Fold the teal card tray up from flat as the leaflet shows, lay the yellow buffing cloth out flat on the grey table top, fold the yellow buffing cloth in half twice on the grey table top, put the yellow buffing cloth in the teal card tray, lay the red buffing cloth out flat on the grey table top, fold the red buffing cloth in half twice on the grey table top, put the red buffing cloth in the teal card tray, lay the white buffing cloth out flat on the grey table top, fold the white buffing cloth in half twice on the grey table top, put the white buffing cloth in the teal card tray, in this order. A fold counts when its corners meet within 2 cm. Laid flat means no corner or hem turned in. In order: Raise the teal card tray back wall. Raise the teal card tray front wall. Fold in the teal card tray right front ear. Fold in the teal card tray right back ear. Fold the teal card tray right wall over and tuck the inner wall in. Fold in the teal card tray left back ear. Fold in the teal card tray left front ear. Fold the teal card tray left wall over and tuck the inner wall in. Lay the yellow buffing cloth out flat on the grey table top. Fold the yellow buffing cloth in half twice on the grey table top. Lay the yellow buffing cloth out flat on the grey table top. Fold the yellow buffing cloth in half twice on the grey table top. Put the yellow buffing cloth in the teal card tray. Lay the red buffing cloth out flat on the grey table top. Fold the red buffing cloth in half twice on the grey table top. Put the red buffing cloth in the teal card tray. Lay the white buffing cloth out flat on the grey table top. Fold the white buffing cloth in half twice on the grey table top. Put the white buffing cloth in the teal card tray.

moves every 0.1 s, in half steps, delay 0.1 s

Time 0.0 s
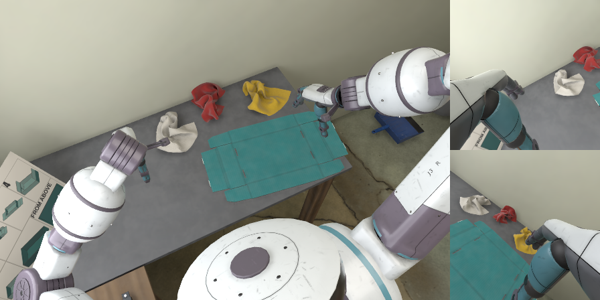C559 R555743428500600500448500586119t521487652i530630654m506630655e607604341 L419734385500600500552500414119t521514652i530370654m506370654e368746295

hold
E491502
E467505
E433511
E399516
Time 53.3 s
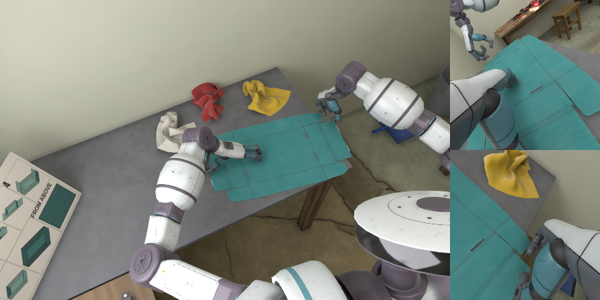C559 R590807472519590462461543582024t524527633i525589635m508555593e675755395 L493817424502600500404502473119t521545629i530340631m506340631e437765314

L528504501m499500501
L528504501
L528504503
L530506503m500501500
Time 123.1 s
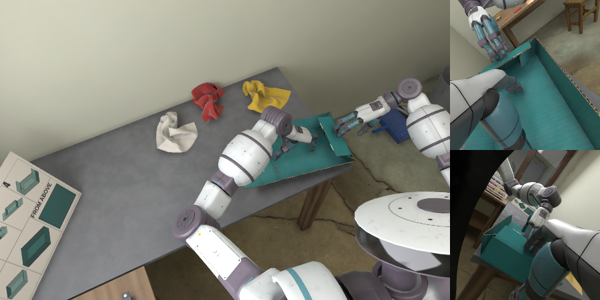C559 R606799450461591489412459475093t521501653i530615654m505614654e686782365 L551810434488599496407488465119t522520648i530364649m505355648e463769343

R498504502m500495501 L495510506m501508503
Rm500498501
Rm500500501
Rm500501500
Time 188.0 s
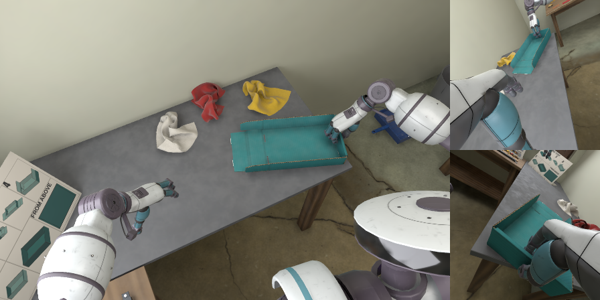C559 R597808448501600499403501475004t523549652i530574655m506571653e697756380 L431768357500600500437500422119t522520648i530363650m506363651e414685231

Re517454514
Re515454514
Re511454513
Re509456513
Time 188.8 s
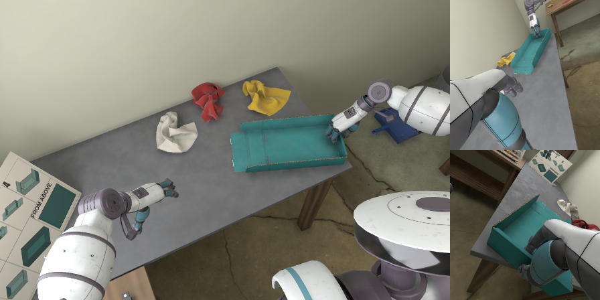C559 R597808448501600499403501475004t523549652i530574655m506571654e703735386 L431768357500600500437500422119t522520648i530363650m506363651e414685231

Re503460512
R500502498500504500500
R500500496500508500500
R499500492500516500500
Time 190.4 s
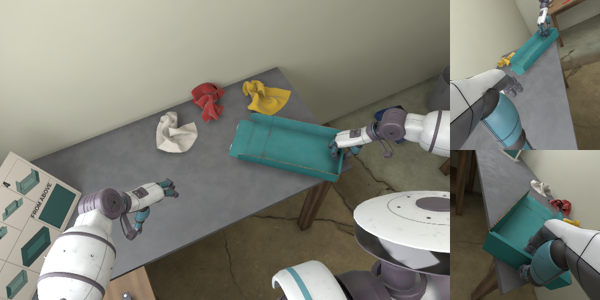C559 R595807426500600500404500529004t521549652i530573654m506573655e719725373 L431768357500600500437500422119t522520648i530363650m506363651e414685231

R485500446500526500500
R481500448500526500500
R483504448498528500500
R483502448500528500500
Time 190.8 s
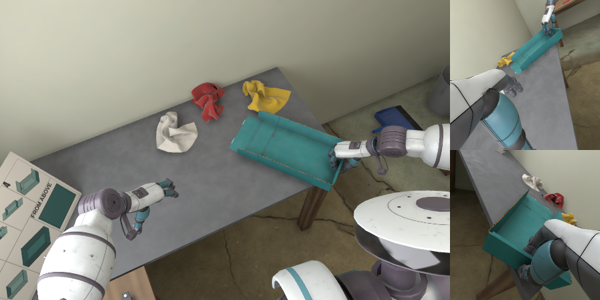C559 R592807415500600500411500547004t521549652i530573654m506573655e721725370 L431768357500600500437500422119t522520648i530363650m506363651e414685231

R483500450500526500500
R481498450500526500500
R481498454500528500500
R478500458500528500500
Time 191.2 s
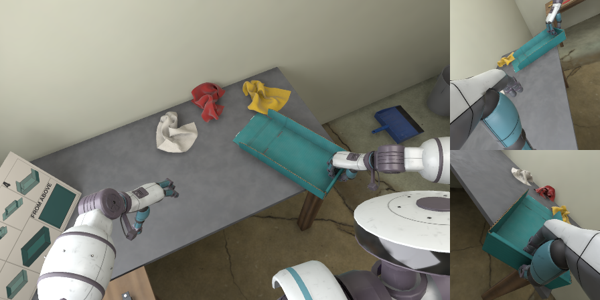C559 R588807404500600500423500563004t521549652i530573654m506573655e721729369 L431768357500600500437500422119t522520648i530363650m506363651e414685231

R474502463500526500500
R471500469500526500500e467538523
R469500471500528500500
R469500471500528498500
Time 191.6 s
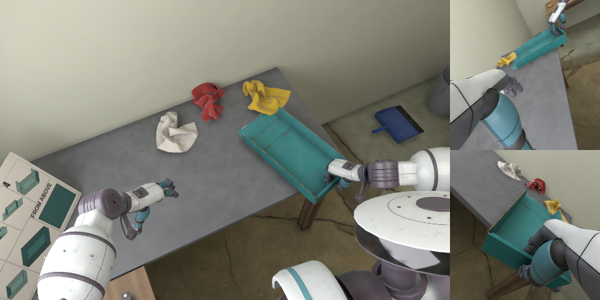C559 R583807397499600500437499577004t521549652i530573654m506573655e716737371 L431768357500600500437500422119t522520648i530363650m506363651e414685231

R469500471498526498500
R469500473500526500500
R468500477500526500500
R466502480500528498500t504521492m500493497
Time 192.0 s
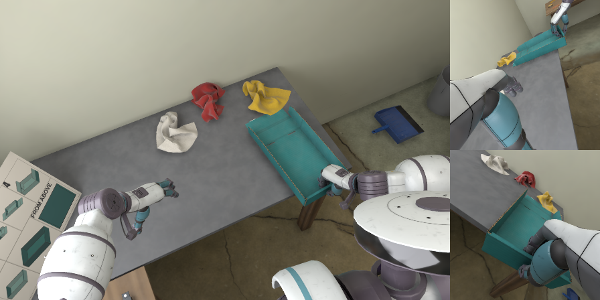C559 R577807391499600500453499588004t521549652i530573654m506573655e707747376 L431768357500600500437500422119t522520648i530363650m506363651e414685231

R461502486500528498500e426554531
R459502490500526498500
R459500492500526498500e420542532
R459500492500526498500e416538532
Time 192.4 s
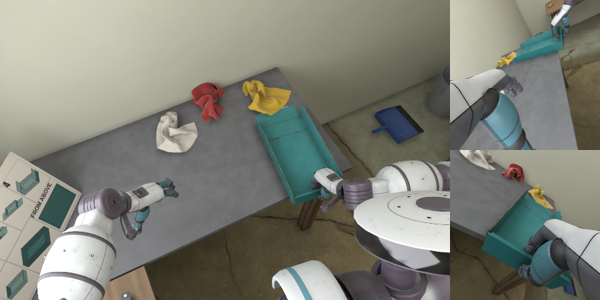C559 R569807388499600500471499596004t521549652i530573654m506573655e693758381 L431768357500600500437500422119t522520648i530363650m506363651e414685231

R458500494500526498500
R458500496500528498500
R458500498500528498500e416542513
R456500501500526500500
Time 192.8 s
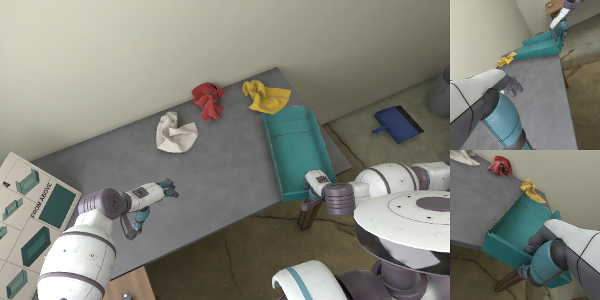C559 R559807387500600500494499600004t521549652i530573654m506574655e672769387 L431768357500600500437500422119t522520648i530363650m506363651e414685231

R455500507498526500500e419510528
R457502510498526500500t505521491i500488495e419462560
R462498514500522498500e425418583
R469498513500520498500e430406577
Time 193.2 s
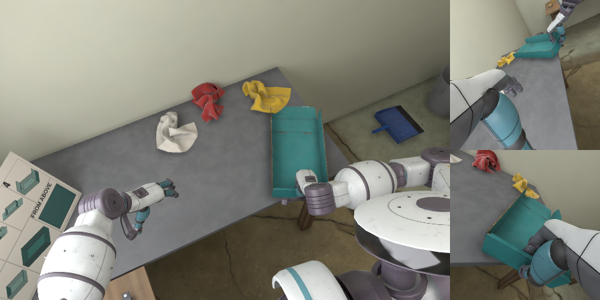C559 R551807389499600500510500600004t522549652i530573654m506574655e660768393 L431768357500600500437500422119t522520648i530363650m506363651e414685231

R465498512500522500500e425408567
R459498512498526500500e416416558
R456498514498526500500e413428545
R456498518498526498500e420442532
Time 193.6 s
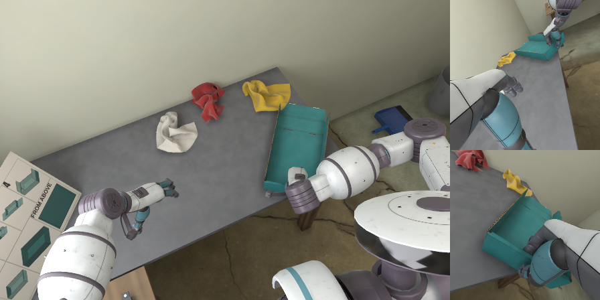C559 R543807391500600501527500596004t522549652i530573654m506574655e643749407 L431768357500600500437500422119t522520648i530363650m506363651e414685231

R458498522500528500500e427452521
R460498522500528500500e434460513
R462500522498526500500e441470510
R461500526498526500500e445474506
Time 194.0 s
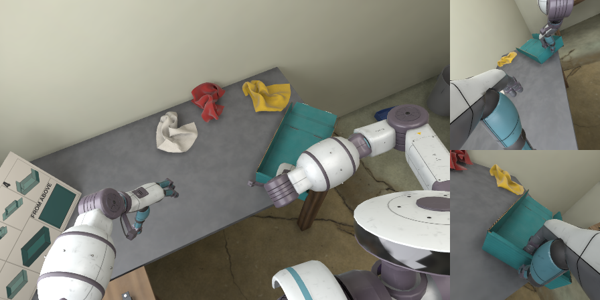C559 R534807396500600501545499589004t522549652i530573654m506574654e628739413 L431768357500600500437500422119t522520648i530363650m506363651e414685231

R461500526500526500500e445478504
R461498526500528500500e447478503
R463500524500528500500e452484499
R465498529500526502500e456484497
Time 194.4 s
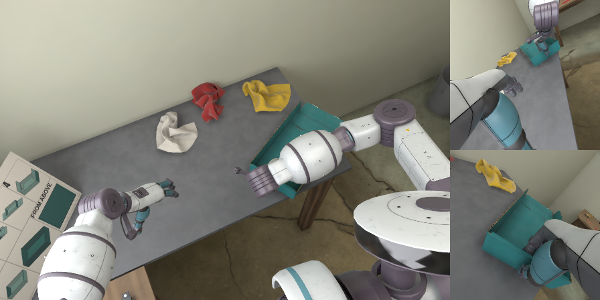C559 R526807401500600500562500579004t522549652i530573654m506574655e616734414 L431768357500600500437500422119t522520648i530363650m506363651e414685231

R467500529500526502500e460486498
R471500531500528500500e462488498
R473496531500528500500e462490496
R475498532500526500500e466490496
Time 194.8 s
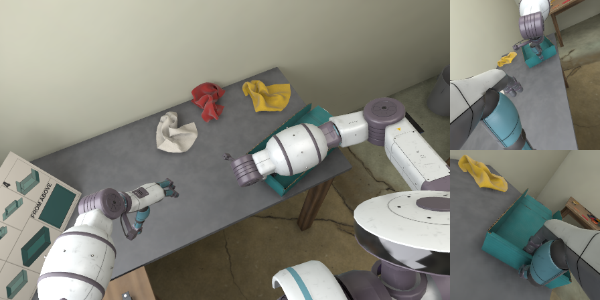C559 R520807408500600500576500565004t522549652i530573654m506574655e607731413 L431768357500600500437500422119t522520648i530363650m506363651e414685231

R475498530500526500500e466490494
R475500528502526500500e466492494
R479498524502522502500
R486500519500518502500e480498496
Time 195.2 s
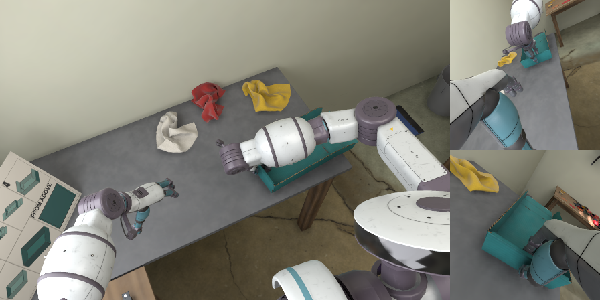C559 R514807414500600500588500548004t522549652i530573654m506574655e598729412 L431768357500600500437500422119t522520648i530363650m506363651e414685231

R491498513500510500500
hold
hold
hold
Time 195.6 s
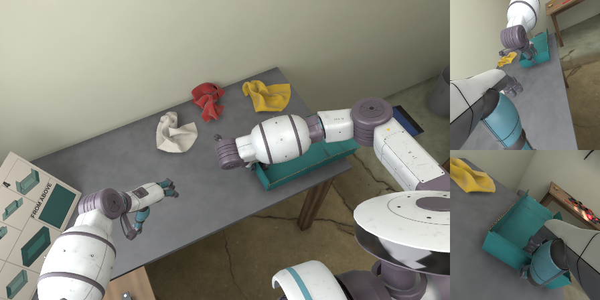C559 R513807416501600500590500544004t522549652i530573654m506574655e596729411 L431768357500600500437500422119t522520648i530363650m506363651e414685231

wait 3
R500498498
hold
hold
R500498500
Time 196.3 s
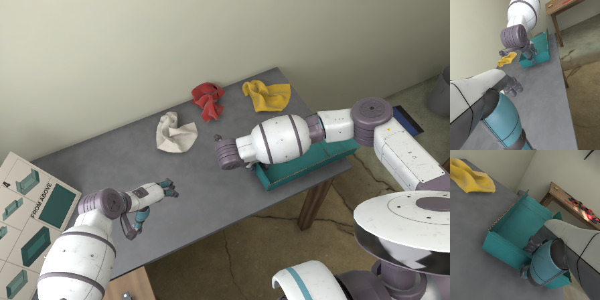C559 R513806416500600500590500544004t522549652i530573654m506574655e597729411 L431768357500600500437500422119t522520648i530363650m506363651e414685231

hold
Rt503512496i499492498m500495498
Rt501502500i500499500m500499500
Rt500499500i500501500m500501500
hold
Rt500500499i500501499m500501499
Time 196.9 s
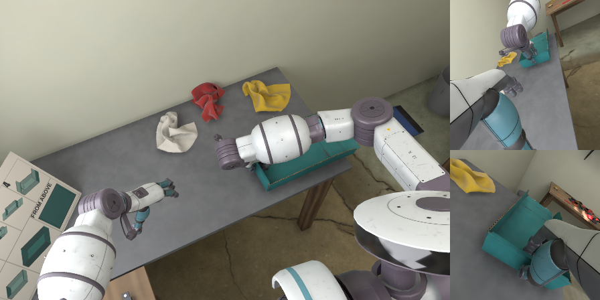C559 R513806416500600500590500544007t522547653i530575655m506574655e597729411 L431768357500600500437500422119t522520648i530363650m506363651e414685231

Rm500501500
Rt500497500i500504500m500504500
Rt500490500i500508500m500506500
Rt500489501i500506501
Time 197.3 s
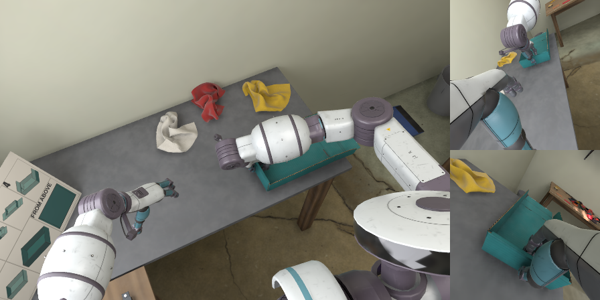C559 R513806416500600500590500544010t522546652i530577654m506577655e597729411 L431768357500600500437500422119t522520648i530363650m506363651e414685231

Rt500493501i500502500m500502500
Rt499495501i500501500m500502500
Rt500494500i500504500m500505500
Rt500494500m500505500
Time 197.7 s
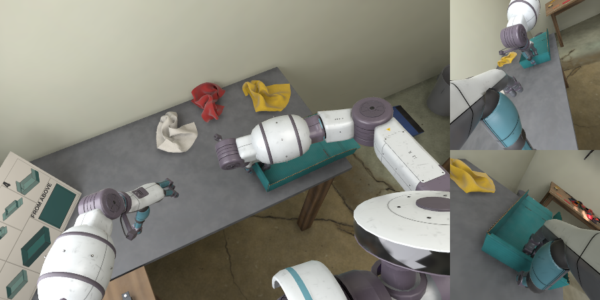C559 R513806416500600500590500544028t522535653i530583654m506582654e597729411 L431768357500600500437500422119t522520648i530363650m506363651e414685231

hold
hold
hold
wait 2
R500484500t500497500i499503500m500503500e500482504
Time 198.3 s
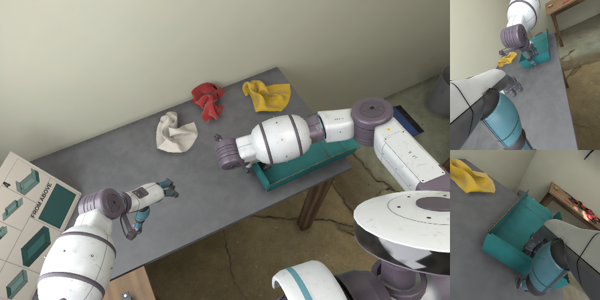C559 R513806416500600500590500544036t521530653i530586655m506586655e597729411 L431768357500600500437500422119t522520648i530363650m506363651e414685231

R500464500t500498500i499502500m500502500e501462508
R502442500t500495500i500504500m500504500e501442512
R504432500t500498500i500501500m500501500e503432512
R508430503500496500500t500496500i500504500m500504500e505422513
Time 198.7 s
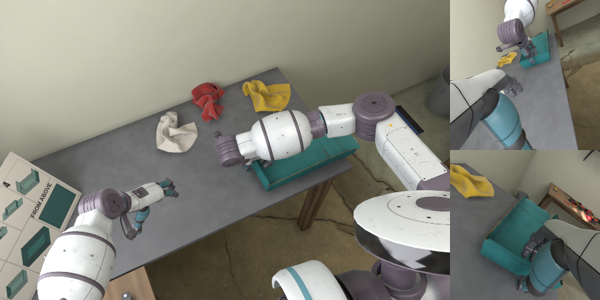C559 R513799415500600500590500544042t521527653i530589655m506589655e597722413 L431768357500600500437500422119t522520648i530363650m506363651e414685231

R512442503500490498500t500499500i500501500m500501500e507416511
R523464508502480496500t500496500i500504500m500504500e513418509
R533482515504472496500t500498500i500501500m500501500e523424508
R539490516505468494500t500496500i500504500m500504500
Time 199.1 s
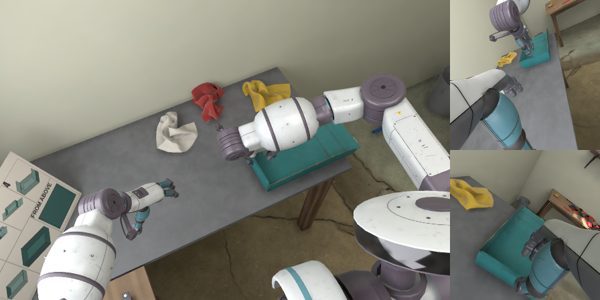C559 R516788416501600502586498551048t521524653i530592655m506592655e599705415 L431768357500600500437500422119t522520648i530363650m506363651e414685231

R541492516503468494500t500499500i500501500m500501500e538458506
R540492518503468494500t500496500i500504500m500504500
R540492520504468496500t500499500i500501500m500501500
R543496516505466494500t500496500i500504500m500504500
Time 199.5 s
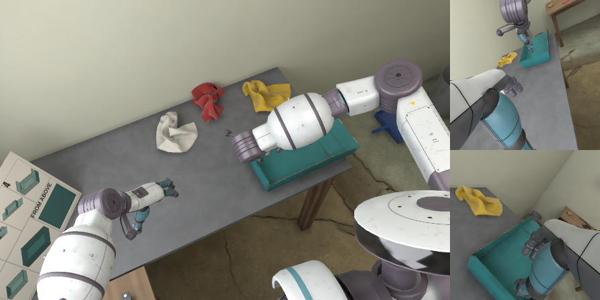C559 R524785420504600505572494569054t521521653i530595655m506596655e606694417 L431767357500600500437500422119t522520648i530363650m506363651e414685231

R541492516507466495500t500499500i500501500m500501500
R541492516506468497500t500496500i500504500m500504500e552466503
R543492516504468496500t500499500i500501500m500501500 L502500500t500500501i500502501m500501501
R552492518506468497500t500496500i500504500m500504500 L513504511500504500500t500499500i500503501m500501500
